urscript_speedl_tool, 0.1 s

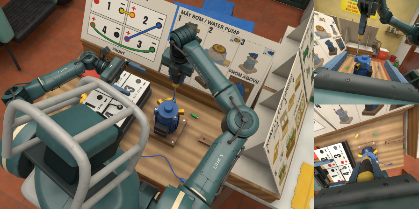R 98 853 633, 1 100 1, 87 0 -50, 29. L -54 919 667, 88 0 -47, -47 0 -88, 110. Base. Camera 1163, 3 85 52, 100 -3 0

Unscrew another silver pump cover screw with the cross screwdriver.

speedl(in_tool([0.001, 0.000, -0.010, 0.00, 0.00, 0.00]), a=5) # right
rq_move(255) # right
speedl(in_tool([0.000, 0.000, 0.000, 0.00, 0.00, 0.00]), a=5) # left
rq_move(0) # left
set_base([0.000, 0.000, 0.00])
